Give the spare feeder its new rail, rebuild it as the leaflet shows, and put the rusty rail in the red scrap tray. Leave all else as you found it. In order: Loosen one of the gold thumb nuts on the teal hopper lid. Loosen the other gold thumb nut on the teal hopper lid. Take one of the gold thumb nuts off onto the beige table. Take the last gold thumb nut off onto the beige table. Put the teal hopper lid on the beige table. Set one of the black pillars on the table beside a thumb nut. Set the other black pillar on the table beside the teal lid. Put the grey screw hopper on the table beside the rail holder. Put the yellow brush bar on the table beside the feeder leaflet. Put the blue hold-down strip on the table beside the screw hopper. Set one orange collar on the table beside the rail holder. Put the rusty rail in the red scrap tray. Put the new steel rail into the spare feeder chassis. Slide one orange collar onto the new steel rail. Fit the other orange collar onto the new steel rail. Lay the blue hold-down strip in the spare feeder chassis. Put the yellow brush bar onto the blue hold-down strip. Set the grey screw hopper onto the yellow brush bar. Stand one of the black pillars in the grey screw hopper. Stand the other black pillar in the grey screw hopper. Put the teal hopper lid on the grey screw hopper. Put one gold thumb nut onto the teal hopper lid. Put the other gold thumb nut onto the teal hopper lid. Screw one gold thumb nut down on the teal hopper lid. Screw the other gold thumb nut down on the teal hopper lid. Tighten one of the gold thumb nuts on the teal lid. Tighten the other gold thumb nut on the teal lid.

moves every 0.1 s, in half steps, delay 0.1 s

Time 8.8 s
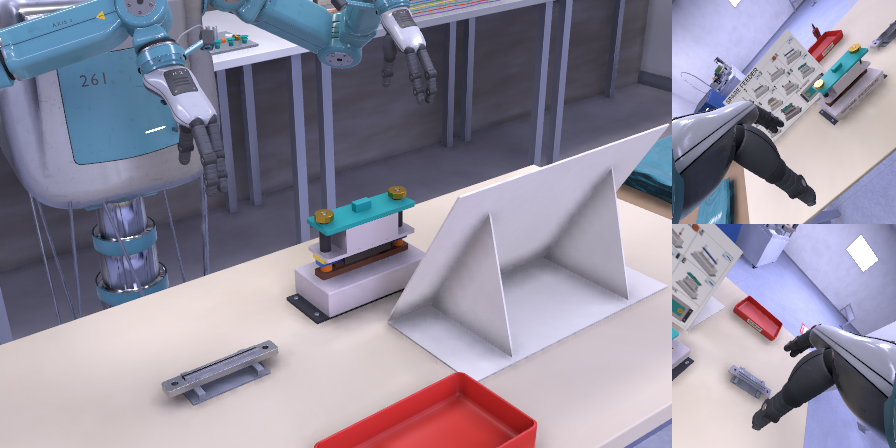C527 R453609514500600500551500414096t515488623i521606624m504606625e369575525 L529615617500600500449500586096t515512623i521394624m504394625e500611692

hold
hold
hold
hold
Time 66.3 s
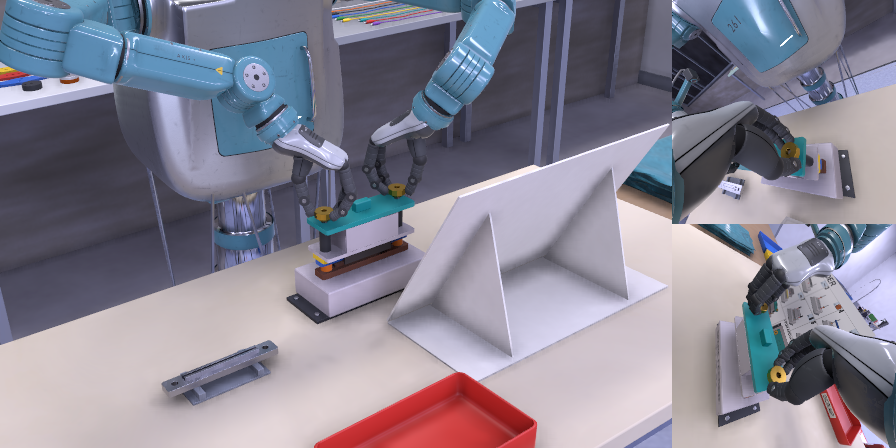C527 R493638541499600500600501498022t515526624i524564625m506563625e407558518 L522638561500600500598500478023t515474624i524437625m506435626e567574618

R498500500500448500500 L500500500498446500500e527488543
R500500498500452500500e501520496 L502500500498450500500
R498500499500452500500 L501500498500452500500
R498500499500442500500 L501500498500442500500
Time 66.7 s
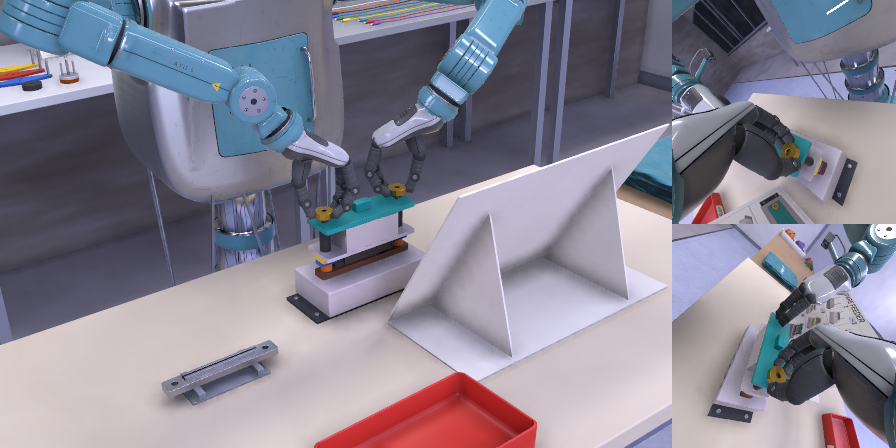C527 R493638541500600500593500537022t515526624i524564625m506563625e408560518 L522637561500600500598500519023t515473624i524437625m506435626e572571627

R498500500498426500500 L501502498500428500500e515454535
R498500500500420500500 L501502498500422500500
R498500500500432500500 L502500500500434500500
R498500500500448500500 L502500500500448500500e484432494
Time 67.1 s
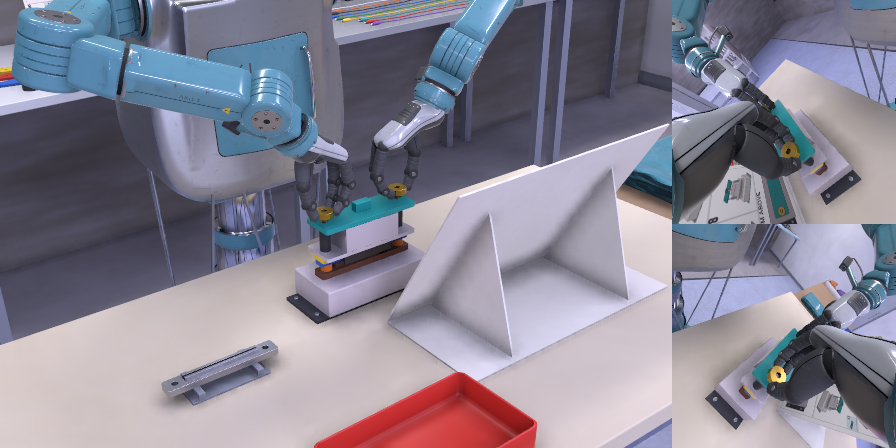C527 R493637541500600500563500578022t515526624i524564625m506563625e413571518 L522637561500600500576500565023t516473624i525437625m506435626e573560632

R498500500500456500500 L504502499500456498500e478434485
R498500499500458500500 L502502500500458498500e485460491
R498500499499456502500 L502502500502458500500e503502505
R498500500499442502500 L500502502502444500500
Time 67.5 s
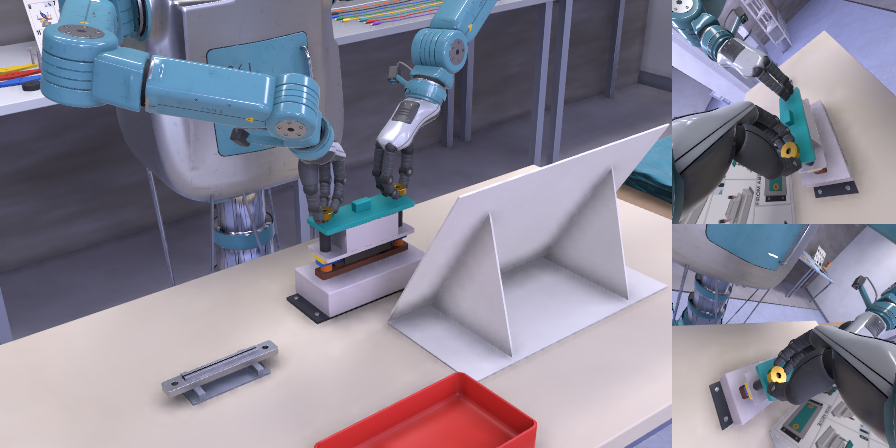C527 R493637541501600501534499594022t515526624i524564625m506564625e421574519 L522637561500600500552500586023t516473624i525437625m506435626e571552631

R498500499498426500500e568502518 L502502500500424500500e528594520
R498500499498412500500 L504502499500408500500
R498500499498398500500e587498534 L506500499500396500500
R498500499498390500500 L504502499500388498500
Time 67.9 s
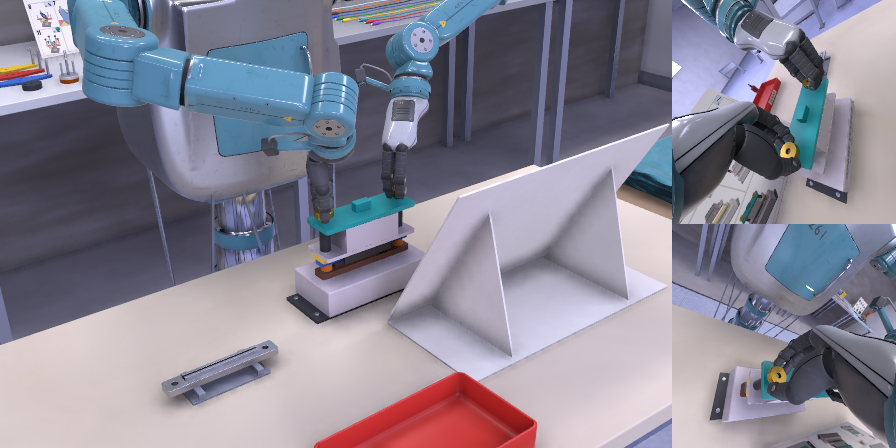C527 R493637541500600500477500597022t515526624i524564625m506563625e437575524 L522637561499600501497499600023t516473624i525436625m506435626e573567630

R498500499498388500500e572492539 L502502500500386498500
R500500498498402500500 L502500500500400498500e449512420
R500498498498444500500 L500498500500442498500
R500496500500482500500 L500496500
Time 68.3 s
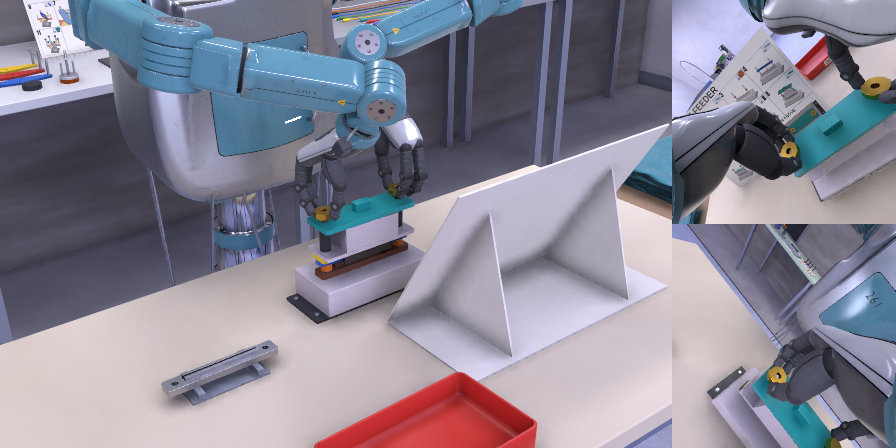C527 R493637541500600500417500556022t514526624i524563625m506563625e448573530 L522637561499600500429500571023t517474625i525436625m506436626e565570615

R500494500 L502494500500498498500
R500494500 L502494500
hold
Lt499484496m500507497
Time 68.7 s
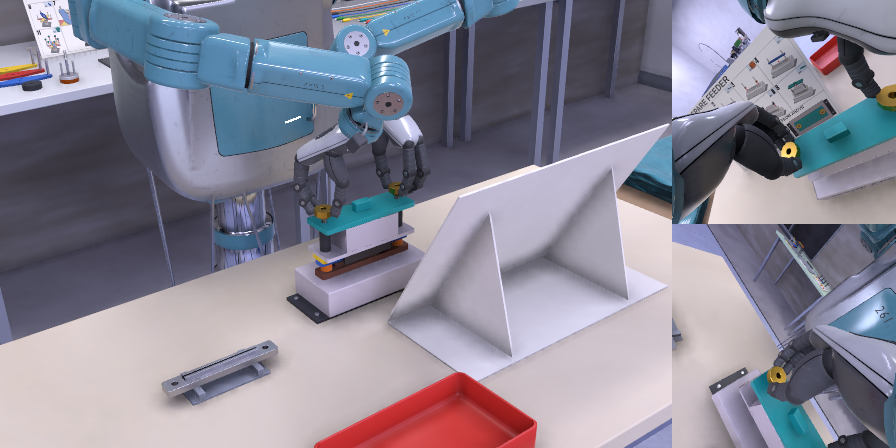C527 R493636541500600500415500553022t514526624i524563625m506563625e448573530 L522636561500600499427501568023t517474625i524437625m506436626e564570615

hold
hold
R500490500 L500490500
R500482500 L500480500
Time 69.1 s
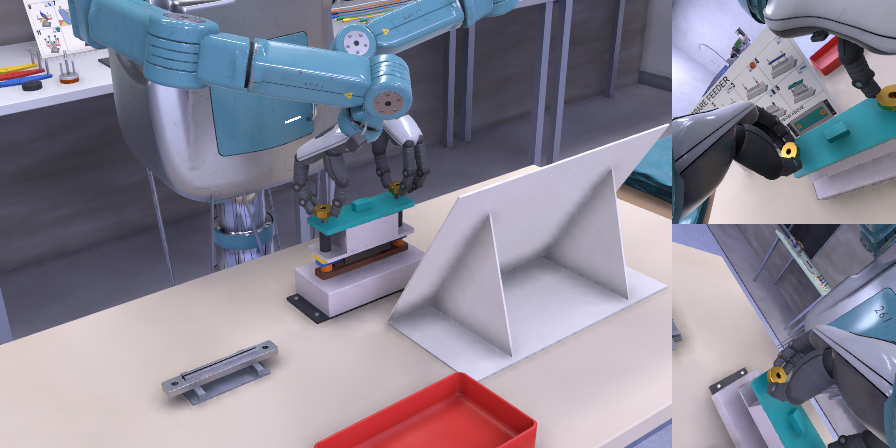C527 R493636541500600500415500553022t514526624i524563625m506563625e448572530 L522636561500600499427501568023t516474625i524437625m506436626e564570615

R500480500 L500478500
R498482499500502500500 L502484501
R488484493500512500500 L511486510500506500500
R472488487500528500500 L522488521500514500500
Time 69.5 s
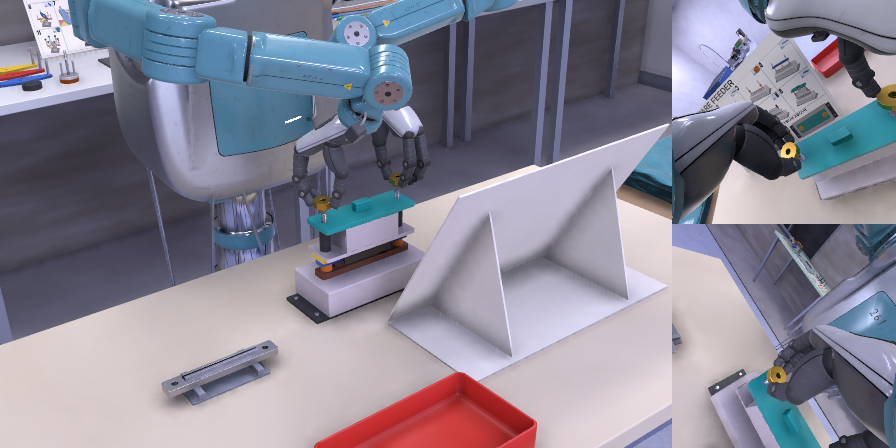C527 R492632541500600500416500555022t515526624i524563625m506563625e446570529 L523632561500600499428501569023t515474625i524437625m506435626e566567617

R449500478500546500500e429494463 L538498542500522500500e544486567
R432512476500562500500e402500455 L548512558502530500500e550494592
R436526485500574502500e395510461 L537528555502534501500e544508592
R452540498502580501500e402520471 L518540545500536502500e529516575
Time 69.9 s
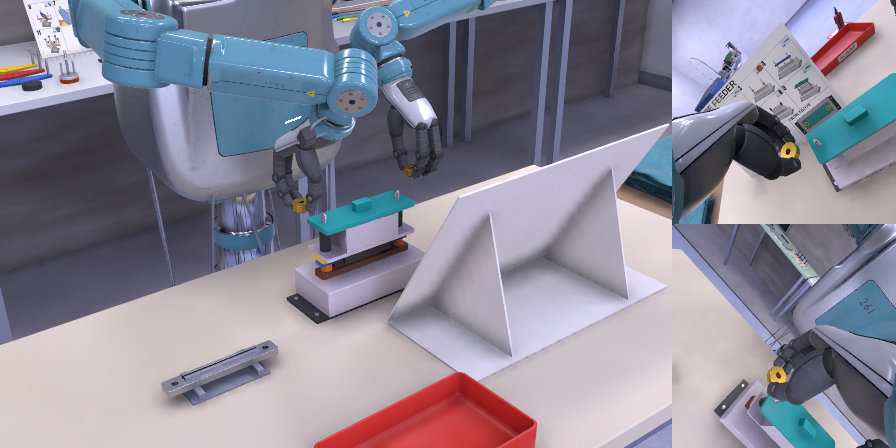C527 R481633537500600499443501582022t515526624i524563625m506563625e428571521 L531633570501600500441501581023t515474625i524437625m506435626e575567634

R461554510502582500500e402526480 L504552540500538500500
R463562518500582500500e404528487 L496562540500538500500
R462568522500580500500e406528495 L492570541500538500500
R463572524502580500500e403528502 L492572543500538500500
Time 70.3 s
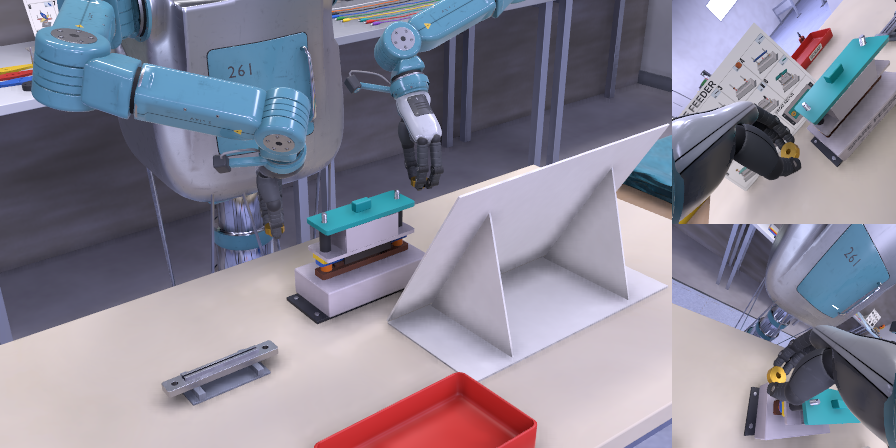C527 R472645539499600499500501600022t515526624i524563625m506563625e407576518 L531645579500600500466501594023t515474625i524437625m506435626e579573646

R463572524502580500500e405526508 L494572543500536500500
R466566521500578498500e412520512 L493566539500536502500e502538549
R471560518500568498500e433514513 L494558533500532502500e499538544
R477556514500552500500m500493498 L496556526500524500500e499532529
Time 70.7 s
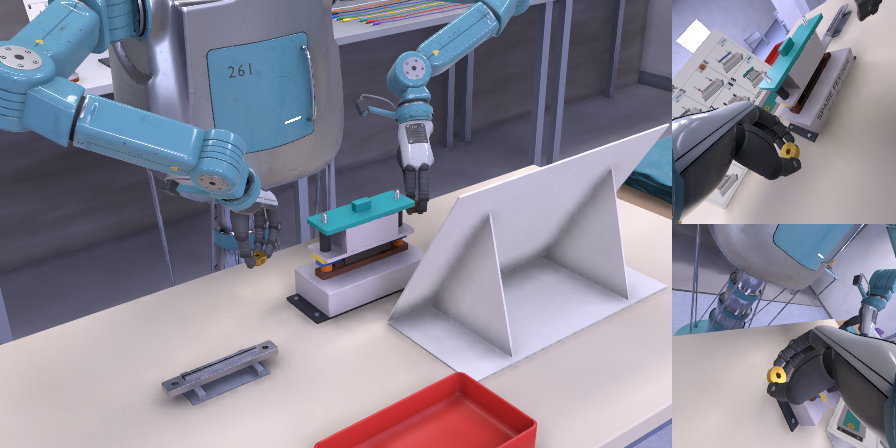C527 R465660544500600500555500584022t515526624i524563625m506563625e390581520 L530660588500600500493500600023t515474625i524437625m506435626e580581656

R484560508500528500500 L498560517500512500500
R491562504 L501562510500504500500
R497546503 L499544504
R499522502 L499522502
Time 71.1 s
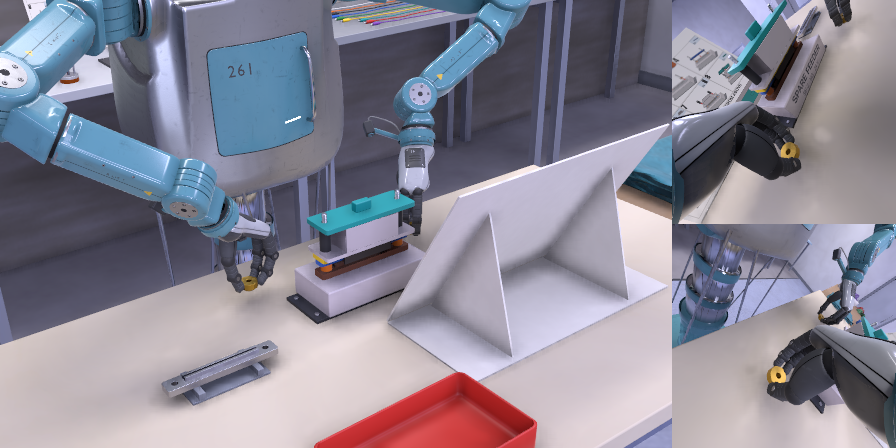C527 R462672546499600500569500572022t515526624i524563625m506563626e388586521 L530673591500600500501500600023t515474625i524437625m506435626e578588657

R500508500 L500508500
hold
hold
hold
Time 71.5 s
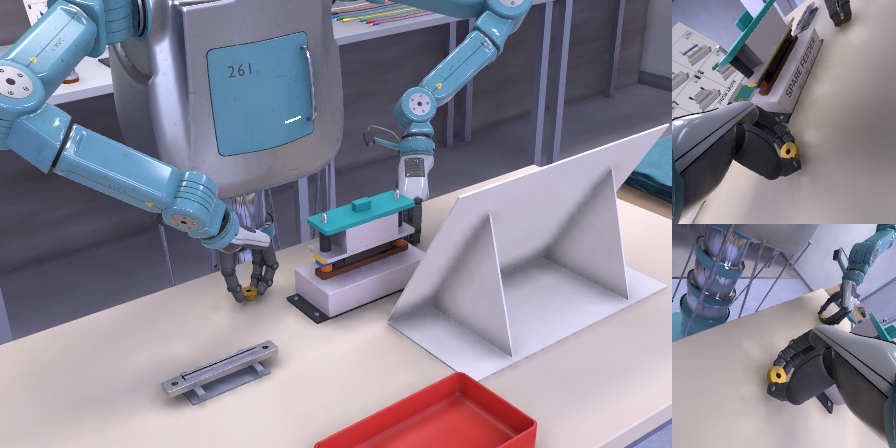C527 R462674546500600500569500572022t515526624i524563625m506563626e388587521 L529674591500600500501500600023t515474625i524437625m506435626e578589657

Rt501508498i499495499m500496499 Lt501492498i499504499m500504498
Rt500499500i500499500m500499500 Lt499500500i500501500m500501500
Ri500501500m500501500 Lt500501500i500499500m500499500
Rt500499500i500502500m500502500 Lt500501500i500498500m500498500
Rt500499500i500503500m500503500 Lt500502500i500497500m500498500
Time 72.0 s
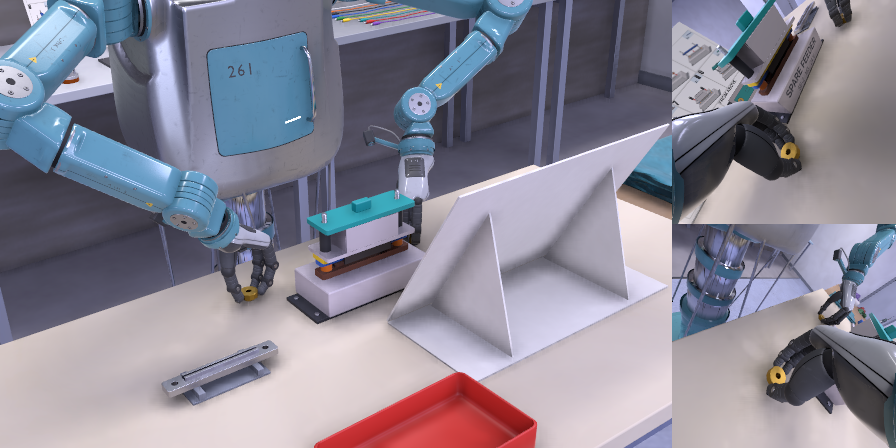C527 R462674546500600500569500573026t515523624i525564626m506564626e389586521 L530674591500600500501500600026t515476625i525436626m507434626e578589657

R500494500t500498500i500503500m500503500 L500496500t500502500i500497500m500497500
R500468500t500493500i500508500m500509500 L500466500t500507500i500491500m500492500
R500438498500502500500t500494500 L500434498t500505500
R497422488500506500500t501498500i499505500e471456501 L501412489500498500500t500503500i499494500m500495500e509444504
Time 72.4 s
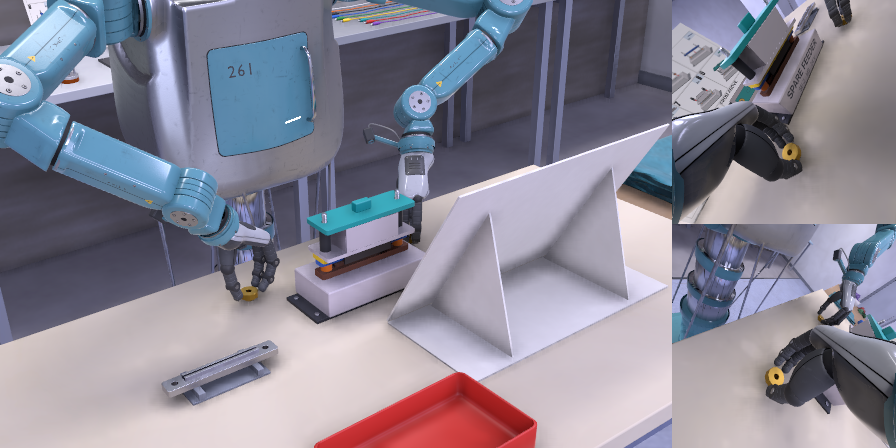C527 R462669546500600500569500572035t515520624i525570626m506570626e386583521 L530669591500600499501501600036t515479625i525430626m507429626e579585658

R494422477502516500500e464456505 L503404479500494500500e506438492
R493444473502540500500 L506406459500484500500t500499500e504442474
R494470475500566500500t500501500 L508414444502474500500
R493482471500578500500 L508416436502470500500
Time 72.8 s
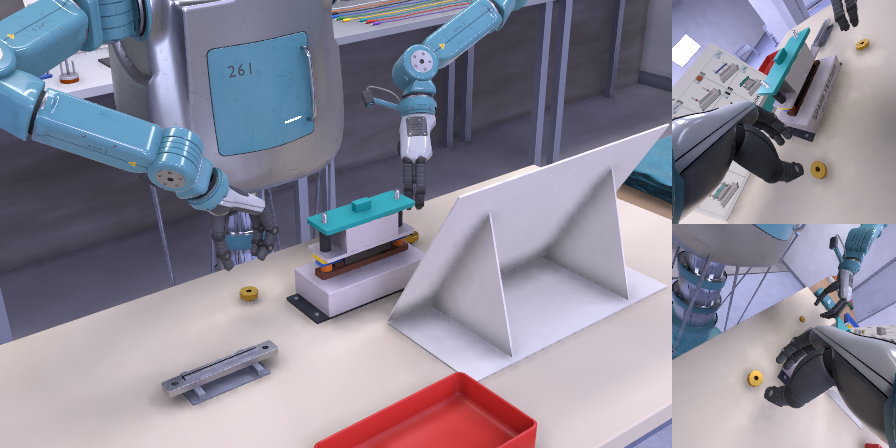C527 R461656541500600500583500556039t515519624i524573626m506574626e377575523 L531649585500600499493501600040t515481625i524426626m507426626e580573653

R492482467502578500500e446500524 L505418433500468500500
R491482463502580500500e449512525 L488432427500468500500
R490482459500580500500 L462448423500468500500
R491480457500580500500 L438472425500468498500e449484375
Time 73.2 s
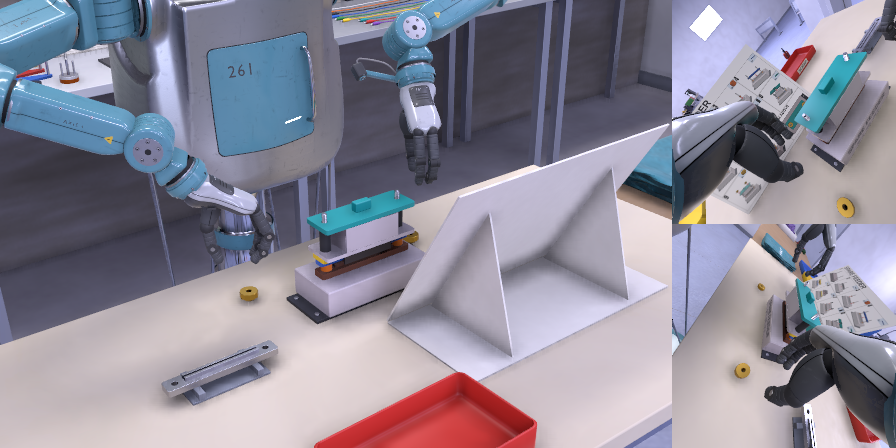C527 R459652534500600500600500501039t515519624i524573626m506574626e367577528 L529634570500600500470500595040t515480625i524426626m507426626e575565636

R491480457500580500500 L423490431500468498500e431496369
R491482457500582500500 L422500437498470500500e422506382
R492482459500582500500 L430506446498472500500
R493482465498580499500 L450524459500482500500
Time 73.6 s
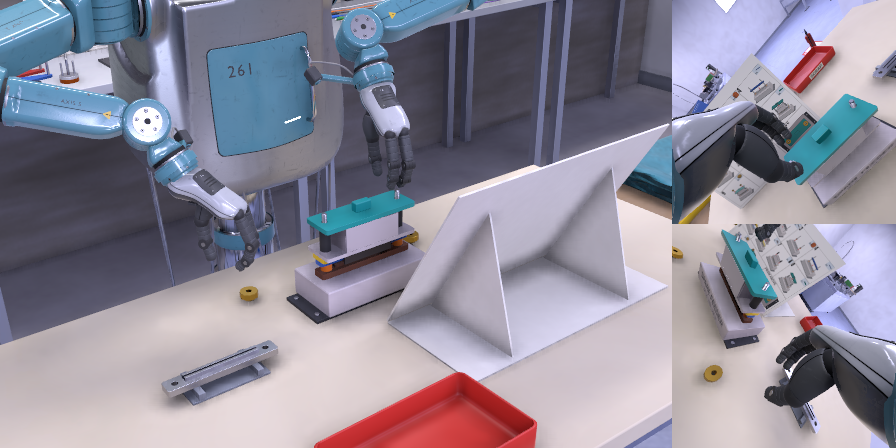C527 R457648525499600501583501444039t515519624i524573626m506574626e367579528 L514631555500600500448500586040t515480625i524426626m507426626e561565611

R493488471498576500500 L469540475
R494502475500556500500 L487536489
R496514476500534500500 L497522497
R498514484500516500500 L498510500
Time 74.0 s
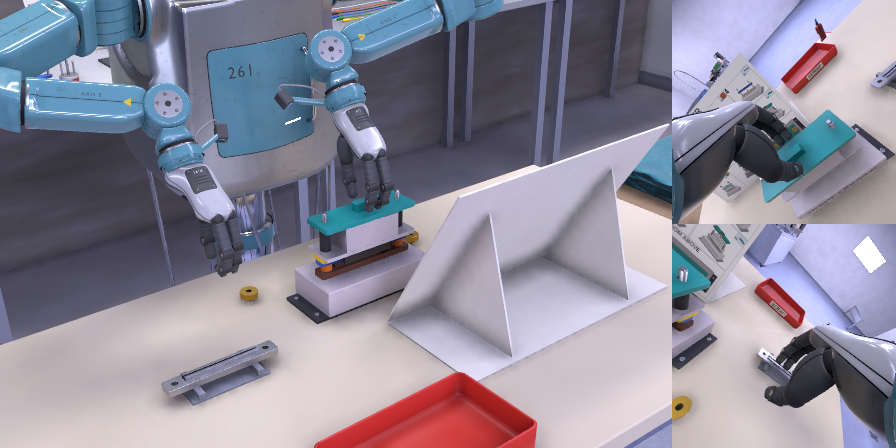C527 R455646518500600500548500412039t515519624i524573626m506574626e373582526 L508638551500600501444500583040t515480625i524426626m507426626e556570606

hold
hold
hold
Rt500503500i500497500m500496500 Lt500496500i500503500m500504500
Ri500497499m500497499 Lt500494500i500506500m500506500
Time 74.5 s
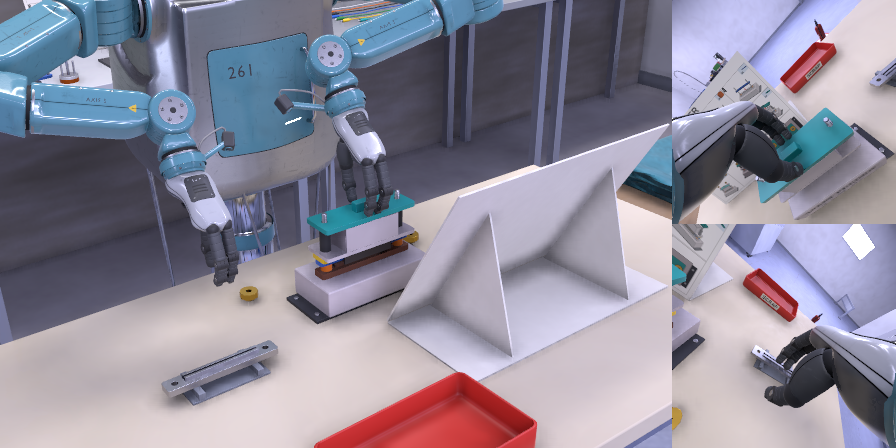C527 R455648517500600500544500410039t515520624i524573626m506574626e373582526 L508639551500600500444500583040t515480625i524426626m507426626e556571606

Rt500509499i500495499m500495499 Lt500494500m500506500
Rt500501500i500498500m500498500 Lt500494500i500506500m500506500
Rt500506499i500497500m500496499 Lt500495500i500506500m500506500
Rt500498500i500501500m500501500 Lt500495500i500506500m500506500
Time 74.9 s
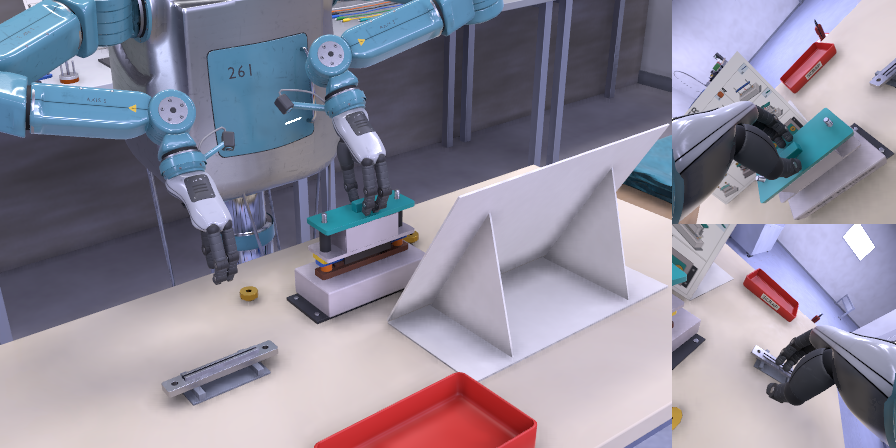C527 R455648517500600500545500410029t515525624i524569625m506569625e373582526 L508639551500600500444500583025t515473625i524433626m507433626e556571606

Lt500495500i500506500m500506500
Lt500494500i500506500m500507500
Lt500494500i500506500m500507500
Lt500494499i500506499m500507499
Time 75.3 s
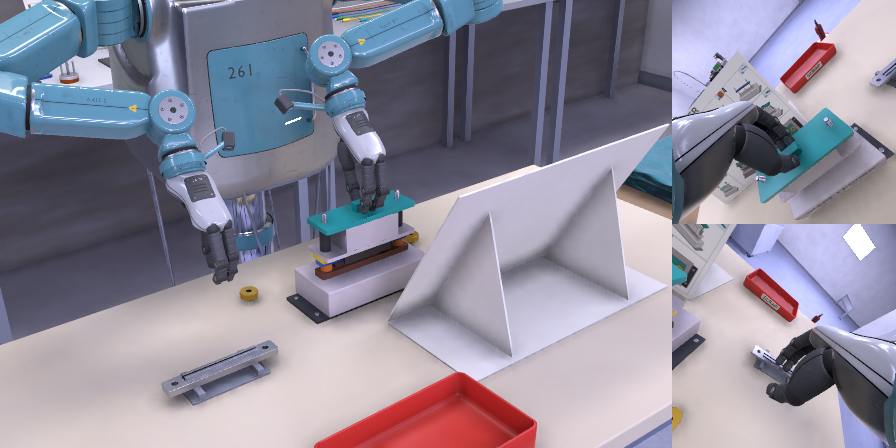C527 R455648517500600500545500410031t515524624i524570625m506570625e373582526 L508639551500600500444500583013t515468625i524440626m507440626e556571606

Lt500497499i500502499m500503499
Lt501491497i499503498m499504497
Lt501484495i499505498m499506496
Lt502481494i498508498m499508496
